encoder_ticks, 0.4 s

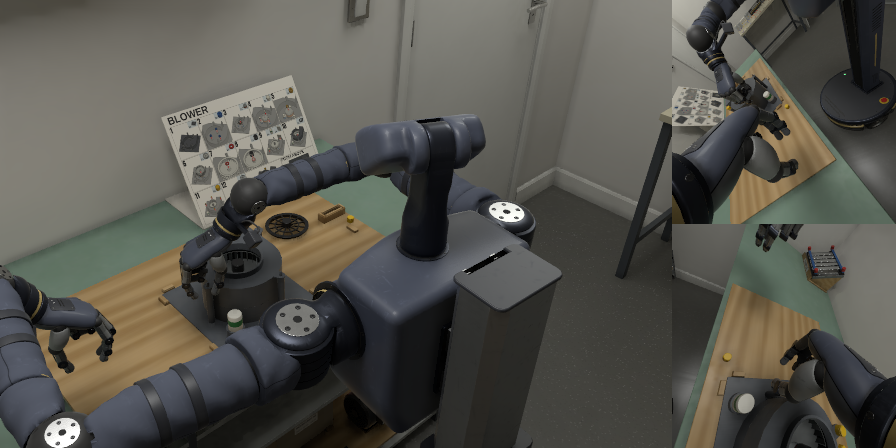R joints 92 6 -91 93 80 -53 20, 458 172 137, 0 0 -100, 33 94 0, 14, tips 15 27 124, 15 67 125, 6 44 74, -10 40 66, -21 39 59. L joints 97 91 -88 96 128 -95 -82, 371 444 186, 0 0 -100, 3 100 0, 40, tips 15 -19 124, 24 -74 125, 6 -75 125, -10 -41 66, -22 -39 60. Torso joints 628. Base. Camera -538 649 1050, 64 -52 -57, -62 -79 2
3094,2117,1007,3102,2960,1443,2273,14,15,27,124,15,67,125,6,44,74,-10,40,66,-21,39,59,3153,3085,1050,3144,3505,962,1118,40,15,-19,124,24,-74,125,6,-75,125,-10,-41,66,-22,-39,60,628,0,0,2048

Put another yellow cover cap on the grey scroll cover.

3051,2043,955,3166,2795,1444,2477,14,15,27,124,15,67,125,6,44,74,-10,40,66,-22,39,59,3152,3084,1050,3144,3505,963,1118,40,15,-19,124,24,-74,125,6,-75,125,-10,-41,65,-21,-39,60,628,0,0,2048
